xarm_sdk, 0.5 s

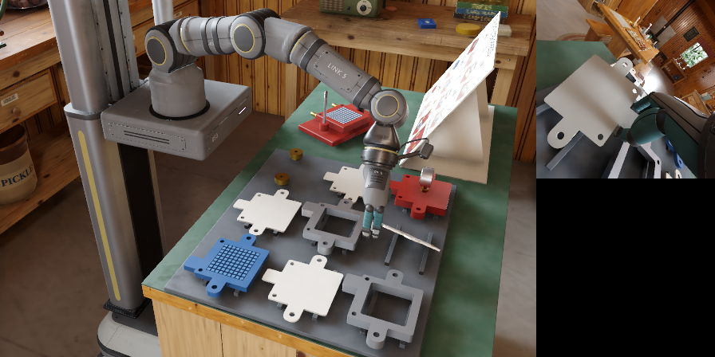R 609 -258 52, 0 1 -100, 3 -100 -1, 4, tips 12 31 104, 18 48 105, 4 47 105. Base. Camera 720 -1025 657, -32 77 -55, 93 38 -1
arm.set_servo_cartesian([609.1, -258.1, 51.9, -179.6, 0.1, 1.9])
arm.set_gripper_position(38)
arm.move_thumb(12.1, 31.3, 104.0)
arm.move_index(17.5, 47.7, 105.1)
arm.move_middle(3.6, 47.4, 105.1)
base.move(0.0, 0.0, 0.0)

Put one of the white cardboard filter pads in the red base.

arm.set_servo_cartesian([609.6, -256.8, 45.7, -179.8, -0.1, 2.0])
arm.set_gripper_position(99)
arm.move_thumb(13.1, 28.3, 104.1)
arm.move_index(17.5, 50.7, 105.1)
arm.move_middle(3.6, 50.4, 105.0)
